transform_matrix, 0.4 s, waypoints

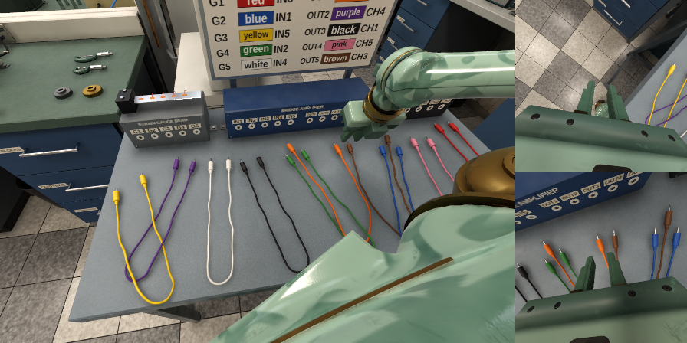R 335 -459 85, 30 -17 -94, -49 -87 0, 23. L 466 316 152, 34 1 -94, 1 -100 0, 23. Base. Head -35 53. Camera 139 -42 472, 49 -34 -80, -57 -82 0
right matrix: 0.819 -0.490 0.298 0.335 -0.461 -0.872 -0.166 -0.459 0.341 -0.002 -0.940 0.085; gripper: 0.023
left matrix: 0.942 0.006 0.335 0.466 0.004 -1.000 0.005 0.316 0.335 -0.004 -0.942 0.152; gripper: 0.023
base: 0.000 0.000 0.000
head: -0.604 0.929

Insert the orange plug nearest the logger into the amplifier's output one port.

right matrix: 0.868 -0.383 0.316 0.356 -0.360 -0.924 -0.131 -0.469 0.342 0.000 -0.940 0.015
